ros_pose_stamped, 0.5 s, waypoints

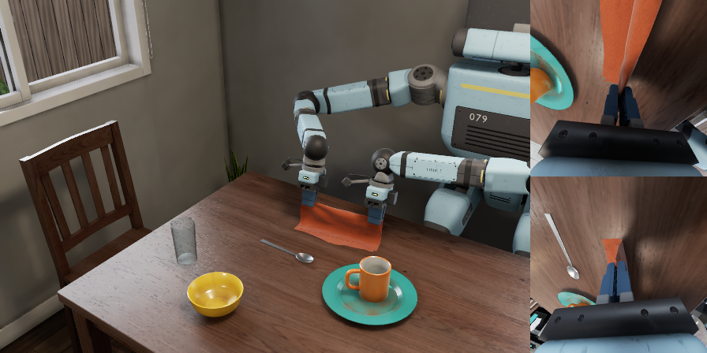R 588 -416 79, 26 2 -97, -96 -13 -26, 2. L 565 -202 78, 26 2 -97, -96 -10 -26, 7. Camera 1816 351 939, -70 -53 -47, -59 81 -3
right_pose: {position: {x: 0.5877, y: -0.4157, z: 0.0788}, orientation: {x: -0.747, y: 0.652, z: -0.089, w: 0.094}}
right_gripper: {position: 0.0022}
left_pose: {position: {x: 0.5654, y: -0.2017, z: 0.0784}, orientation: {x: -0.736, y: 0.664, z: -0.089, w: 0.095}}
left_gripper: {position: 0.0072}

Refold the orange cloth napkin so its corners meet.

right_pose: {position: {x: 0.5349, y: -0.4211, z: 0.0301}, orientation: {x: -0.735, y: 0.644, z: -0.144, w: 0.158}}
right_gripper: {position: 0.0019}
left_pose: {position: {x: 0.5128, y: -0.2078, z: 0.0303}, orientation: {x: -0.726, y: 0.654, z: -0.143, w: 0.157}}
left_gripper: {position: 0.0080}
